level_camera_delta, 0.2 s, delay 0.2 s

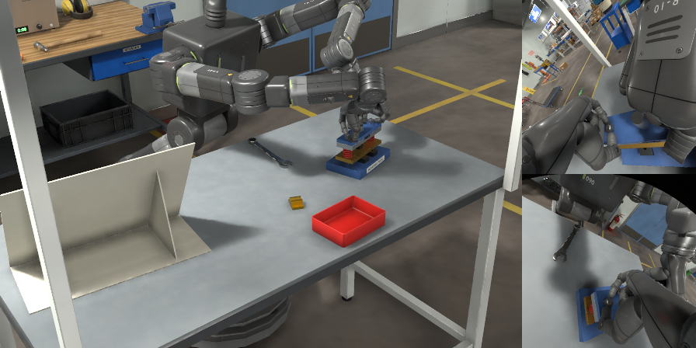R 213 810 1686, 0 100 0, -23 0 97, 9, tips 20 31 106, 19 64 107, 7 45 63, -10 42 56, -22 41 51. L 284 811 1788, 0 100 1, -96 0 28, 8, tips 19 -30 106, 18 -62 107, 7 -45 63, -10 -43 56, -22 -42 51. Base. Camera 909, -2 47 88, 100 4 0

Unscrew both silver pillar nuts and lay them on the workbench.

R498500498501595500503t500497501i500500500m500500500r500500500l500500500 L501501498500595501508t497506500i499494501m500502510r500502508l501503506
